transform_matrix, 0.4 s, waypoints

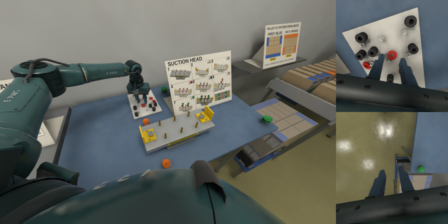R 390 -401 1162, 0 0 -100, 64 77 0, 29. L 563 304 899, 6 -1 -100, -15 99 -2, 34. Base. Head 15 46. Camera 107 21 1339, 67 18 -72, 26 -97 0
right matrix: -0.770 0.638 -0.002 0.390 0.638 0.770 0.003 -0.401 0.003 0.001 -1.000 1.162; gripper: 0.029
left matrix: -0.987 -0.151 0.057 0.563 -0.151 0.988 -0.007 0.304 -0.055 -0.015 -0.998 0.899; gripper: 0.034
base: 0.000 0.000 0.000
head: 0.262 0.803

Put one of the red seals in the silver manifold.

right matrix: -0.770 0.639 -0.001 0.391 0.639 0.770 0.003 -0.401 0.003 0.001 -1.000 1.162
left matrix: -0.963 0.092 0.254 0.558 0.091 0.996 -0.016 0.304 -0.254 0.008 -0.967 0.890; gripper: 0.035
